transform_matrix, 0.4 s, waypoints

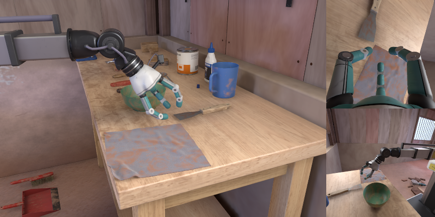R 835 -186 65, 59 -14 -79, -9 -99 10, 44, tips 0 -30 147, 25 15 147, -26 15 147. Camera 575 -876 378, 30 87 -39, 94 -34 -3
matrix: 0.801 -0.093 0.591 0.835 -0.013 -0.990 -0.137 -0.186 0.598 0.102 -0.795 0.065; gripper: 0.044; thumb: 0.000 -0.030 0.147; index: 0.025 0.015 0.147; middle: -0.026 0.015 0.147

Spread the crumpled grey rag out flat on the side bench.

matrix: 0.978 -0.082 0.189 0.836 -0.086 -0.996 0.010 -0.190 0.188 -0.026 -0.982 0.019; middle: -0.026 0.015 0.146
